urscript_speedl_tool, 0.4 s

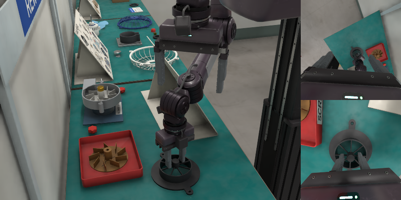R 51 685 796, 1 100 0, 86 -1 51, 40. L 67 306 594, 0 100 0, -94 0 34, 110. Base. Camera 1514, -2 50 86, 100 4 0

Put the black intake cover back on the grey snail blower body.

speedl(in_tool([0.002, 0.000, 0.000, 0.01, -0.01, 0.00]), a=5) # right
rq_move(255) # right
speedl(in_tool([0.000, 0.000, 0.000, 0.00, 0.00, 0.00]), a=5) # left
rq_move(0) # left
set_base([0.000, 0.000, 0.000])
